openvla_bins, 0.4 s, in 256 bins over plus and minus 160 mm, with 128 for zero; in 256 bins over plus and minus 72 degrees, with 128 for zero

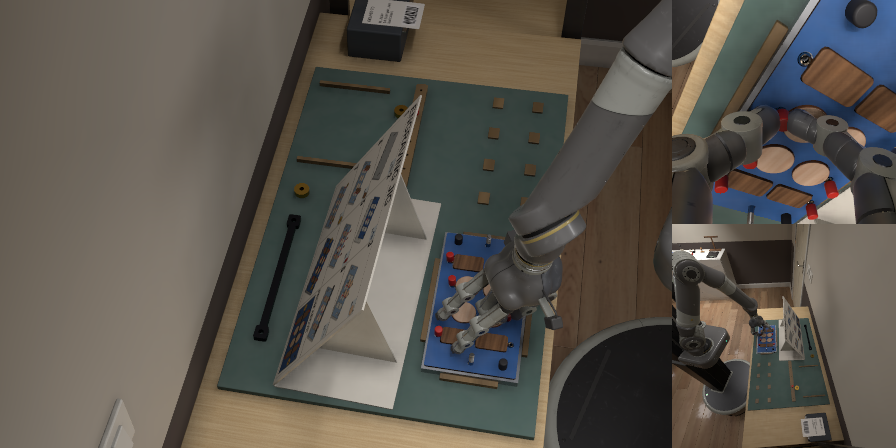R 276 142 1703, -5 52 85, -95 24 -21, 3, tips 0 -15 175, 30 98 175, 0 12 176, -30 100 174. Base. Camera 1487, -4 -62 -78

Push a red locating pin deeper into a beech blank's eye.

128 128 128 128 128 128 18 128 123 129 128 129 128 128 134 129 128 129 128 128 128 128
